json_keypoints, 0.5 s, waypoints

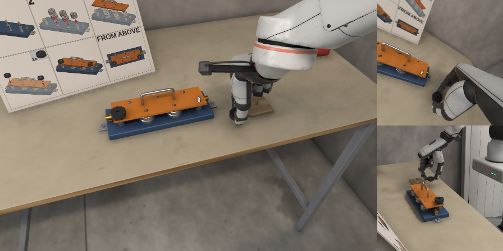R 554 70 52, 0 0 -100, 93 -37 0, 16, tips 21 39 176, 22 91 178, 9 64 89, -15 60 80, -31 59 73. Camera 139 359 507, 65 -25 -72, -36 -93 0
{"arm": {"points": [553.2, 70.7, 172.1, 536.8, 77.2, 52.0, 570.6, 63.7, 52.2], "thumb": [21.5, 39.4, 176.0], "index": [21.7, 90.8, 177.6], "middle": [9.2, 63.6, 89.1], "ring": [-14.5, 60.0, 79.9], "little": [-31.1, 59.2, 72.6]}}

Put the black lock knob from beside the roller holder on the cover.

{"arm": {"points": [567.8, 85.6, 222.8, 557.7, 88.1, 102.8, 578.4, 83.0, 102.9], "thumb": [22.4, 48.7, 174.1], "index": [22.5, 82.7, 175.5], "middle": [9.1, 63.1, 89.8], "ring": [-14.8, 60.5, 79.4], "little": [-30.4, 59.0, 73.0]}}
